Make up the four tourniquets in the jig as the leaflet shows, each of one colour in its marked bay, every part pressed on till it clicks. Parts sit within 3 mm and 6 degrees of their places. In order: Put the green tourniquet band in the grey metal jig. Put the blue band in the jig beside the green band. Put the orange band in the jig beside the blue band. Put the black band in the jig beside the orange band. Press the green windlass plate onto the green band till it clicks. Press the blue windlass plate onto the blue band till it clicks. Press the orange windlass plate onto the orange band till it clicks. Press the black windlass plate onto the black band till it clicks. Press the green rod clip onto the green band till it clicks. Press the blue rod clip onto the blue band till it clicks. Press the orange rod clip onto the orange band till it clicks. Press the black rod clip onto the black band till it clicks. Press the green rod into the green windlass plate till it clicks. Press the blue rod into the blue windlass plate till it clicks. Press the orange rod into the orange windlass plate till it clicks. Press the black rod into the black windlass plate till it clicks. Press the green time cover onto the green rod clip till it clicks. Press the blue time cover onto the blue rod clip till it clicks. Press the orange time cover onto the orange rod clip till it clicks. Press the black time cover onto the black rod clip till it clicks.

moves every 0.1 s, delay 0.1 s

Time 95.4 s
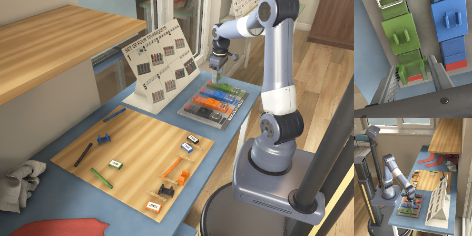C540 R552668519500600500449500414045e578566451

R501503501
hold
hold
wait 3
R499499499
hold
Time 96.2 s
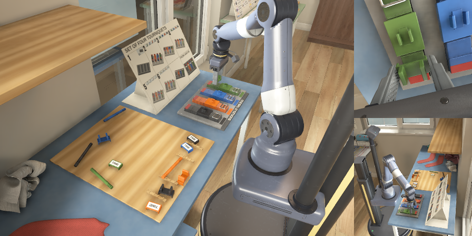C540 R552668519500600500448500414045e578566451

hold
hold
R501504500500501501500
R501508500
R500509499
R500509499
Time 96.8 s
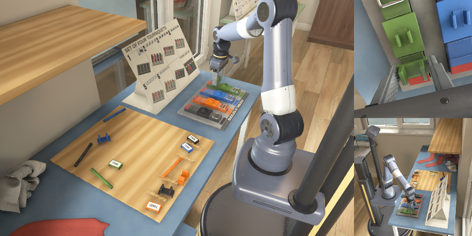C540 R552670519499600500448500415045e578566452

R500509499
R501508500
R500507500
R500505500
R500500499
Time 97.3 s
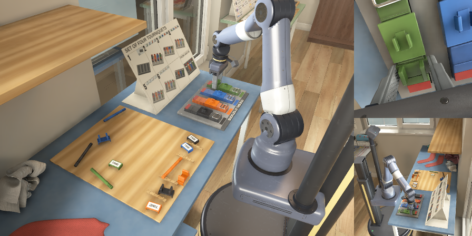C540 R552674519500600500448500415045e577567454

R500495499
R500494500
hold
hold
hold
